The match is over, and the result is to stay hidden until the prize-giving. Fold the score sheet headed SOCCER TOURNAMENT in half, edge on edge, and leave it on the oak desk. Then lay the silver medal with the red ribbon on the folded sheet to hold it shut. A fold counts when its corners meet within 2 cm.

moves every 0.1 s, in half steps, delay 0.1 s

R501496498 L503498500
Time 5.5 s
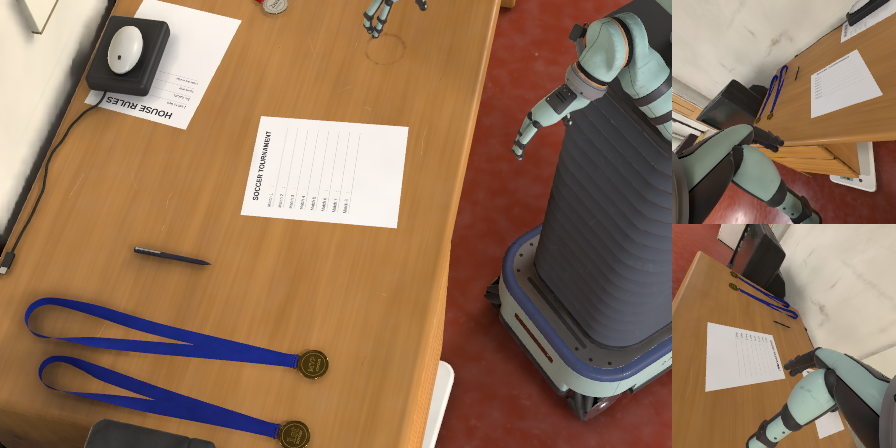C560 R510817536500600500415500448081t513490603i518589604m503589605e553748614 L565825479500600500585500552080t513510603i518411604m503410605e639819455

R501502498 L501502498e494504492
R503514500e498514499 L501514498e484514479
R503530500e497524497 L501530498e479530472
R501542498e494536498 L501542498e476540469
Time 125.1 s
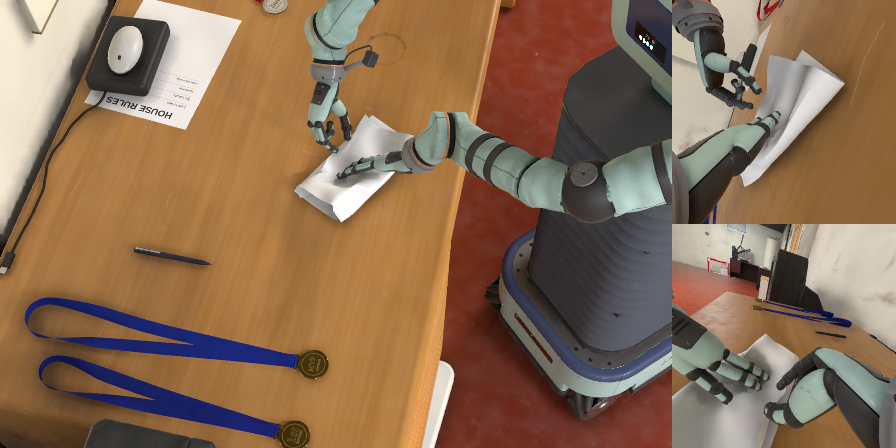C560 R481862504536587467434499425008t513523604i513552605m505536562e530804586 L503874484489595469591497460025t547413563i523380581m504371586e577802439

R490514478t500506499i500494499m500500498
R494516485t500499500i499500500m500500501 Li500502503
R498516490t500500501i500503500
R501518493 Li500501502
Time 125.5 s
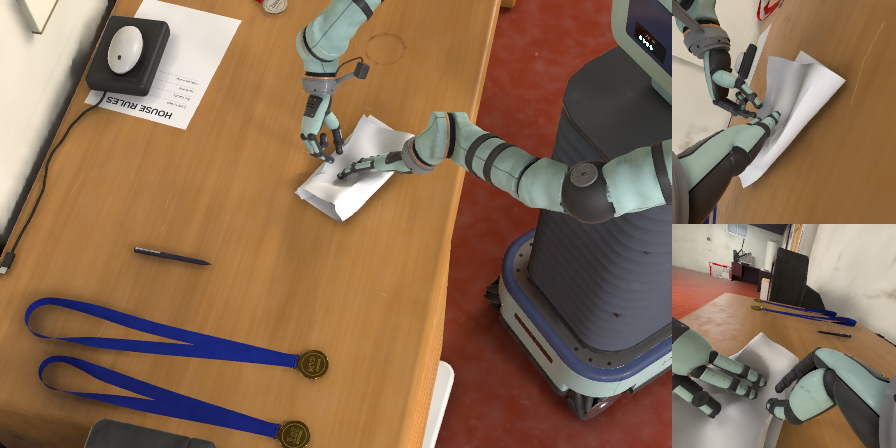C560 R479866500538586466434499425006t513525604i513551605m505536562e529808581 L503874484489595469591497459024t547413563i522380582m504372586e577802439

R501516498 Li501500501
R503514500 Lm500501502
R503510500i499501501
R503504500 Lm500501501
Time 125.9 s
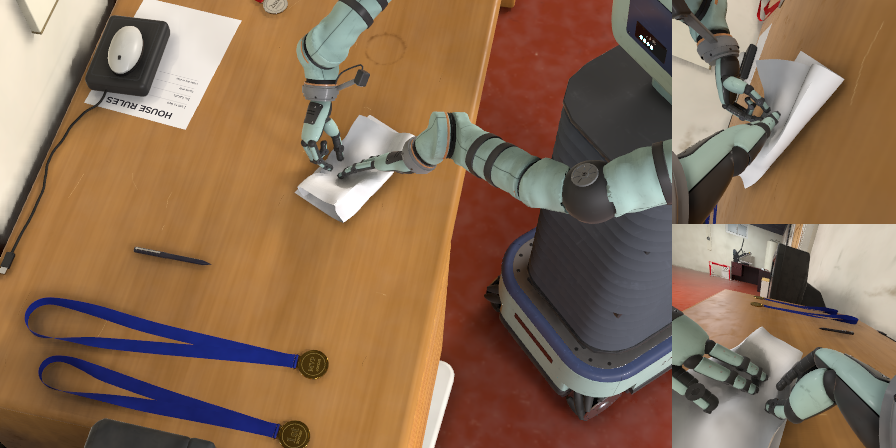C560 R479869500537586466434499425007t513525605i513553605m505536563e529810579 L503874484489595469591497459025t547413563i522380582m503372586e577802439

Rt499500499 Li501500500
Lm501500501
hold
Rt498500500 Li501500500
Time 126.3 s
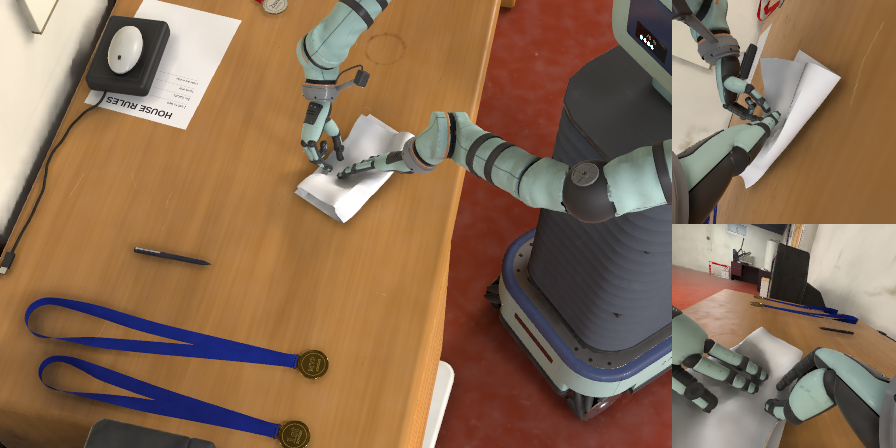C560 R479869500537587466434499425007t514525604i513553606m505536563e529810579 L503874484489595469591497460025t547413563i522379582m504370585e578802440

Ri500501500 Li501500500m500501501
Li501500499m500500499
hold
Li501501500
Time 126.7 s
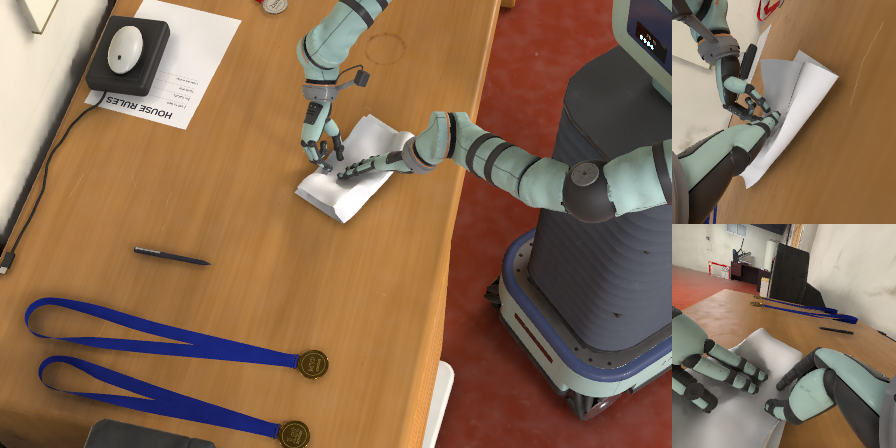C560 R479869500537586466434499425007t514525604i513553605m505536563e529810579 L503874484489595469591497460025t547413563i523379581m504371586e578802440

Rt497500500
Ri499501500 L508492496502498494500i499500500
L515484494505498488500
L521478491499496486500m500499498
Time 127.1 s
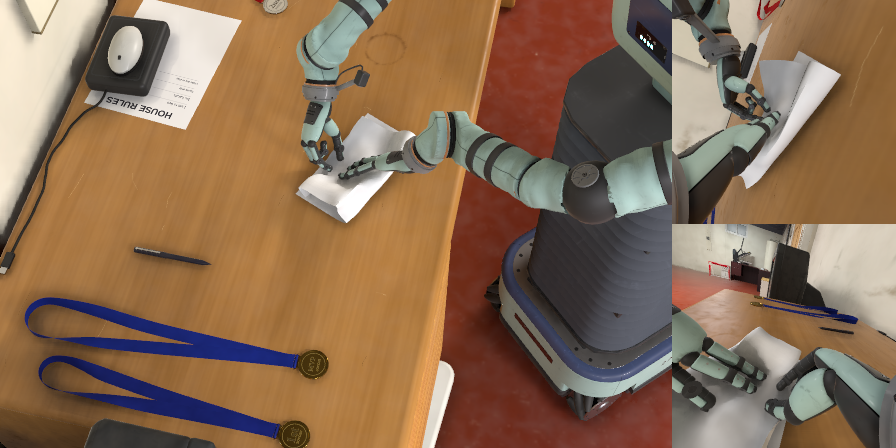C560 R479869500537586466434499425007t514525604i513553605m505536563e529810579 L505872484493595471591494460025t547413563i523380581m504371586e577801438

Rt497500500 L523476488490494484500m500499497
Ri500502500 L526478488483492483500m499499497
Rt496500500 L529480488483492483500m499499496
L526480488484492481500m499498495
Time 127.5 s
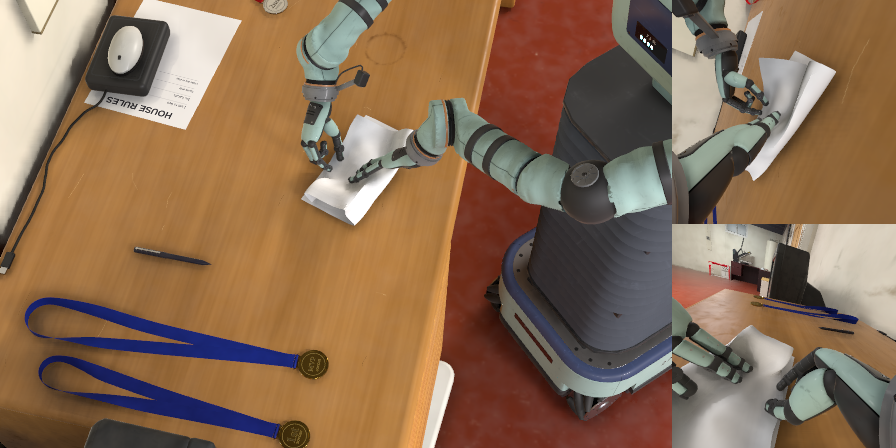C560 R479869500537586466434499425007t514525604i513554605m505536563e529810579 L509869481504593463592482465025t547413563i522380581m504371586e576799437

L526482488486492483500m500498495e493482515
Ri499500500 L526484488487492484500m500501501
Rt496500500i500499500 L524486487489492485500
L523492485489494488500
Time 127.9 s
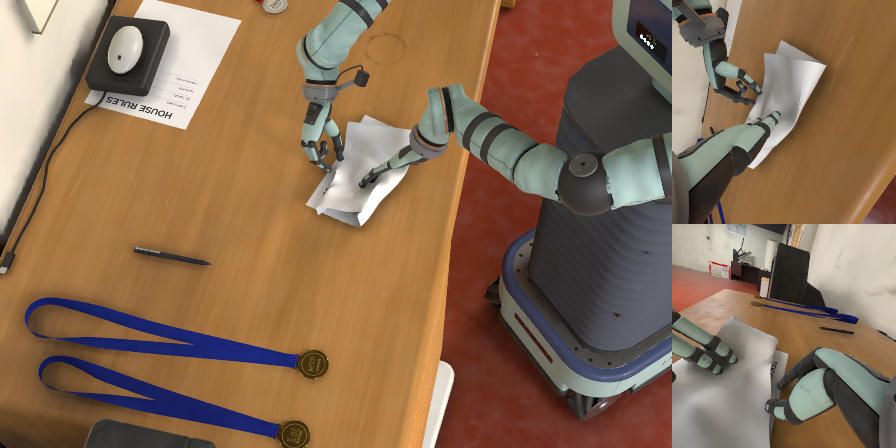C560 R479869500537586466434499425008t513525604i513555605m505536563e529810579 L516865478519586454590466474026t547413563i522380581m504370583e575795439

L520496485491496492500m500503504
L516502487
L513506490m500501502
Rt495500500 L511506493m500500501
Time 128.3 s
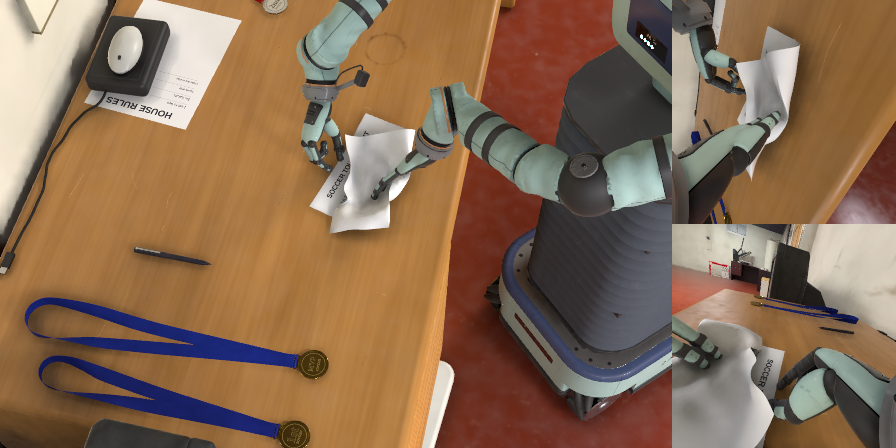C560 R479869500537586466434499425007t513525604i513554605m505536563e529810579 L519865475523584450590462477025t547413563i522380581m503372586e575795438

L508504494m501500501
Rt495499500
L503502497i501501501
hold
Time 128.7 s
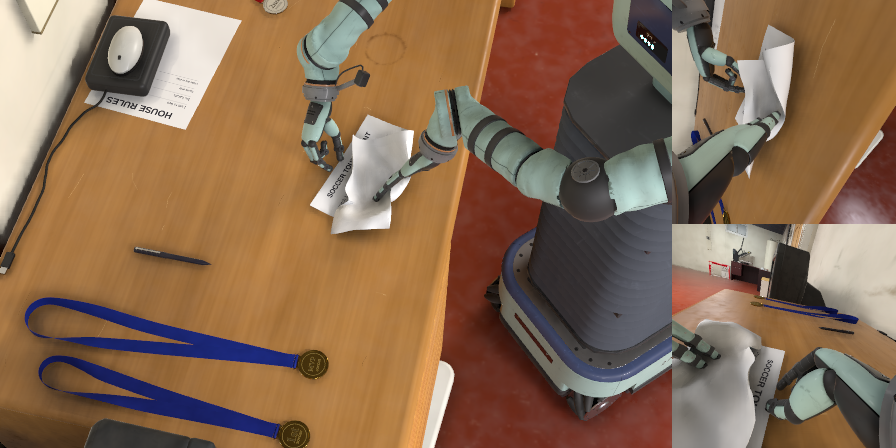C560 R479869500537586466434499425007t513525605i513554605m505536563e529810579 L520866475522584451590463477026t547413563i522379580m503370584e575795436

Li501501502
Lm501502503
hold
Lm502503503
Lm502501501
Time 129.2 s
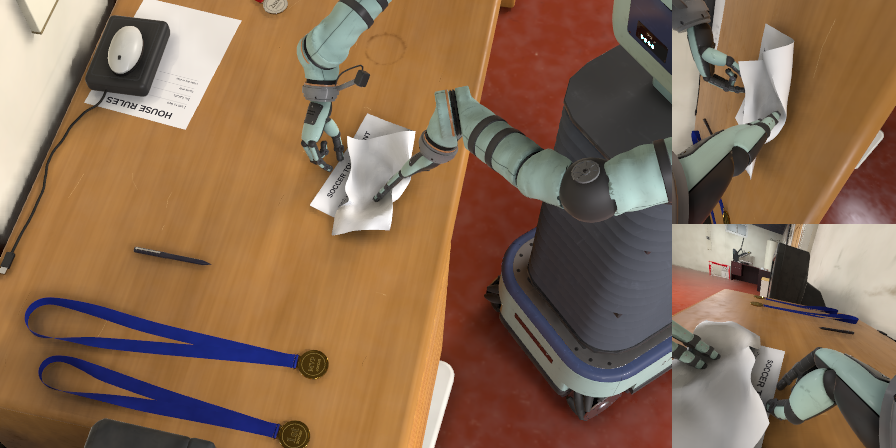C560 R479869500537586466434499425007t513525605i513554605m505536563e529810579 L520866475522584451590463477026t547413563i522379581m503370585e575795436

Lm502501501
Lm502502502
hold
Rt495498500 Li501501502m502503502
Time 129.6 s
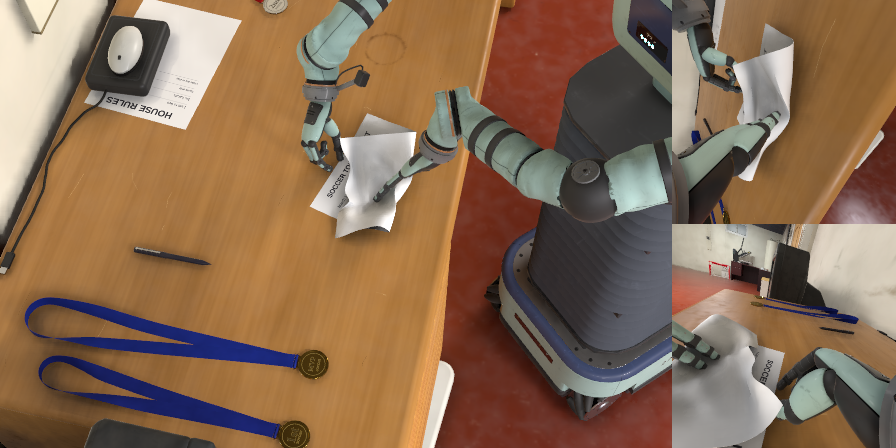C560 R479869500537586466434499425007t513525605i513554605m505536563e529810579 L520866475522584451590463477025t547413563i522379581m503371585e575795436

hold
hold
L501500498498500496500i501500499m501502502
Lm501501502
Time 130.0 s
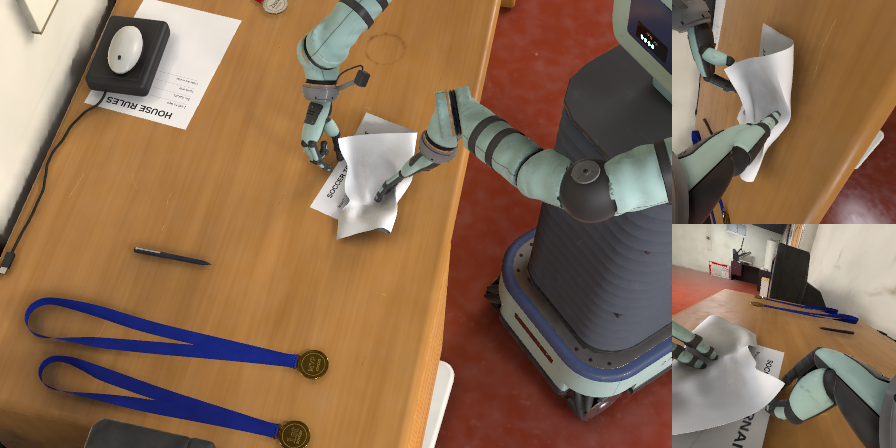C560 R479869500537586466434499425007t513525605i513554605m505536563e529810579 L520866475522584451590463477024t547413563i522380582m504373586e575795436

Lm500500501
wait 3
Li502500498
Li502500498
Li502500497m500499500
Rt495497500i500501500 Li502499496
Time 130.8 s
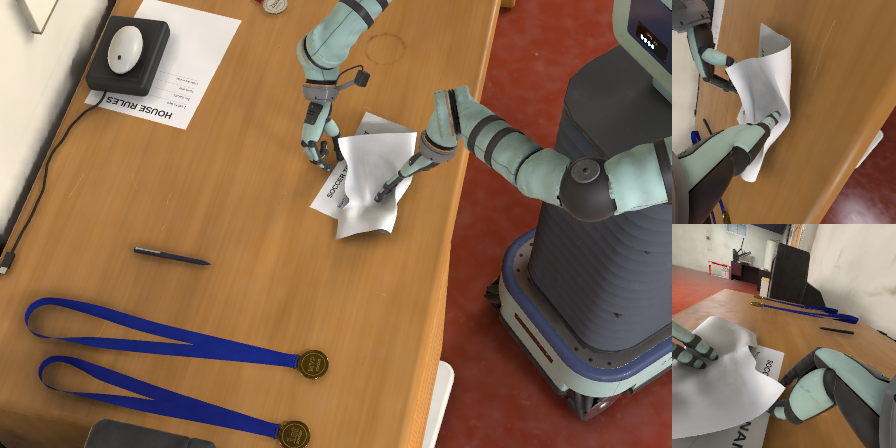C560 R479869500537586466434499425007t513525605i513554605m505536563e529810579 L520866475522584451590462477024t547413563i522380582m504372587e575795436

R500498500t495490499i500507500 L501498498i502499495m500499499
R499490502t495483499i500512500 L501492498i501500498
R502488504497496497500t496475498i500516500 L503480497508500499500i499501502
R506488505492492491500t500478499i500517500 L508468494518502500500i499501503
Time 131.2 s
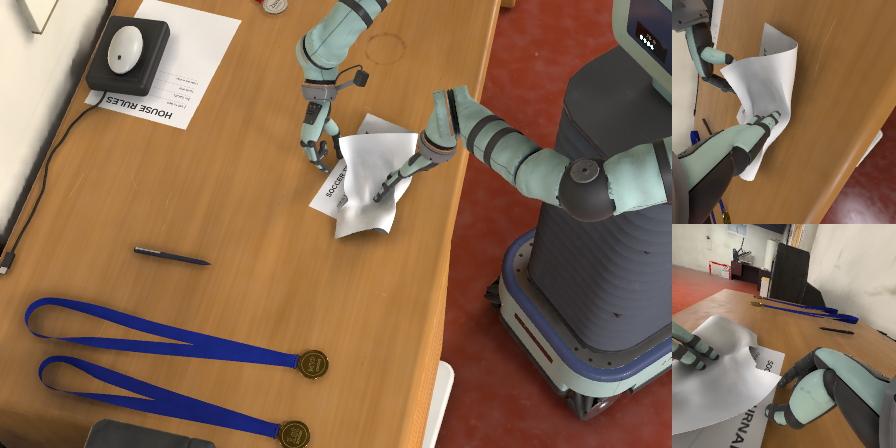C560 R478869500537587467434500425018t510518604i513560605m505536563e529810579 L520866475523584450589462477025t547413563i524379578m504371585e575795436

R510490503490488487500t504484500i500518500 L516464484520504504500
R510492503490486487500t504490501i500514500 L525464477518506510500i499501503
R509494505490488487500i500510499 L533468470517506511500
R509494505490488487500t501498500 L538474464517506514500i499500500
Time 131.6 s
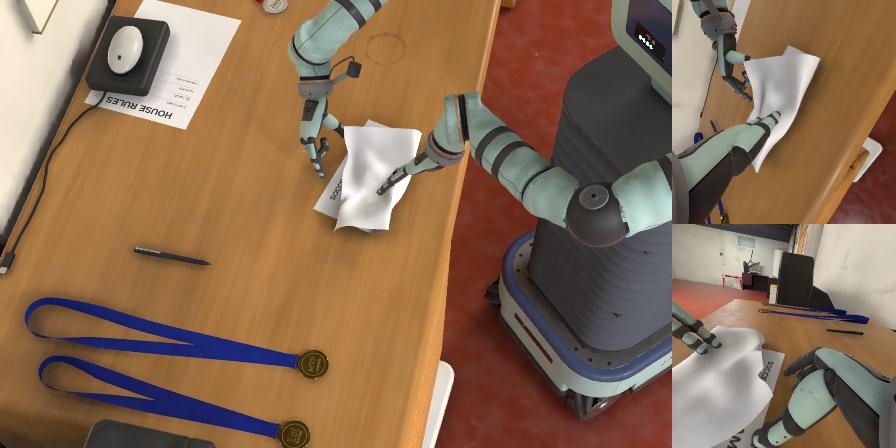C560 R480867501549580464441500419055t512493604i513584605m505536563e528812576 L523858471517591463590471468025t547413563i523380582m504371585e578792418

R509496505490488487500 L545482459516504516500i500499499
R509496505490488487500 L552492457514504514500i500499499e546504421
R512496502492490491500 L554506454514504512500
R513498497 L557518451514504512500
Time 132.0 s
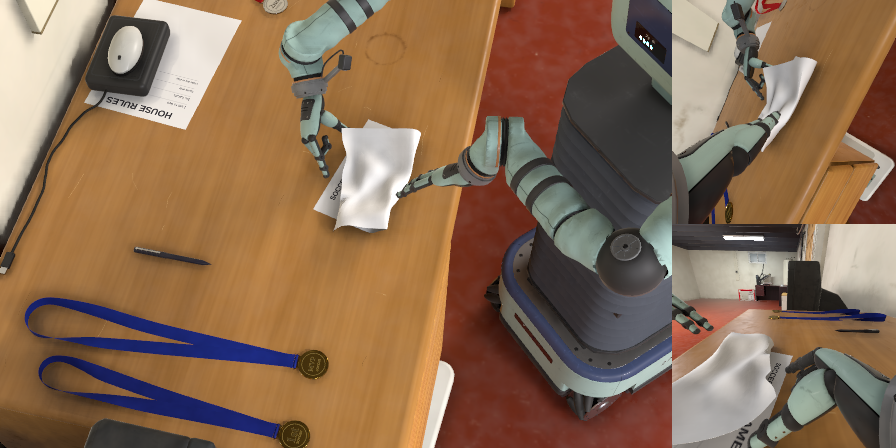C560 R482867502560571463449499414057t512492604i513587605m505536563e527814571 L533856463504596473591486462025t547413563i522379581m504371585e589793399

R509500495 L558522452515502510500
L556524455514502509500
L537518468509502505500
hold
